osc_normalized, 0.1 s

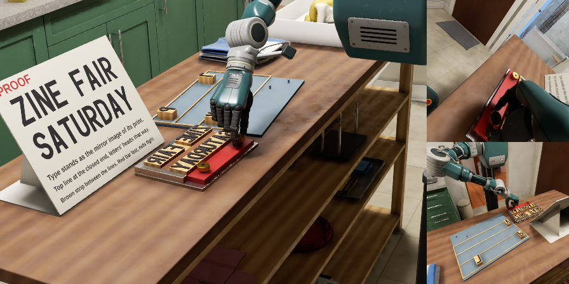R 359 -5 38, 0 0 -100, -11 99 0, 19, tips 15 23 125, 15 70 126, 6 43 72, -10 40 63, -21 39 59. Base. Camera -291 1236 664, 45 -79 -41, -88 -48 -5

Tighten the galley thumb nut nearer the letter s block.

[-0.002, -0.005, 0.004, 0.001, 0.001, 0.114, 0.61, 0.000, 0.000, 0.000, 0.000, 0.000, 0.000, 0.000, 0.000, 0.000, 0.000, 0.000, 0.000, 0.000, 0.000, 0.000, 0.000, 0.000, 0.000]
